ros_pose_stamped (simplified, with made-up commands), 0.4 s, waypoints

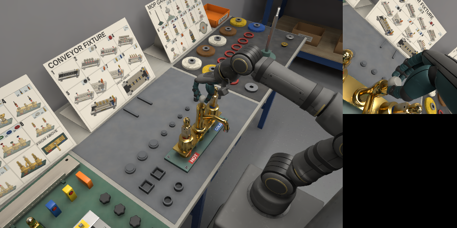R 368 -17 213, 2 1 -100, 100 -10 2, 16, tips 13 24 105, 19 53 106, 6 53 106. Base. Camera 85 541 779, 41 -56 -72, -81 -59 -1
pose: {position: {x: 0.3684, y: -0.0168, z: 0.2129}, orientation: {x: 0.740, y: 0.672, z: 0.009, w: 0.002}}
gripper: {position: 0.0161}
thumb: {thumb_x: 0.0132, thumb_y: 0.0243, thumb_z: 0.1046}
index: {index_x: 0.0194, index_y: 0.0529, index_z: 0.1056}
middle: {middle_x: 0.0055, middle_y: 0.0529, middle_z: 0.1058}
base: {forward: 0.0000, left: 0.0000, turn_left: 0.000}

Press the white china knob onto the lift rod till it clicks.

pose: {position: {x: 0.3683, y: -0.0168, z: 0.2128}, orientation: {x: 0.740, y: 0.672, z: 0.009, w: 0.002}}
gripper: {position: 0.0294}
thumb: {thumb_x: 0.0132, thumb_y: 0.0171, thumb_z: 0.1046}
index: {index_x: 0.0195, index_y: 0.0602, index_z: 0.1056}
middle: {middle_x: 0.0060, middle_y: 0.0615, middle_z: 0.1059}
base: {forward: 0.0000, left: 0.0003, turn_left: 0.000}
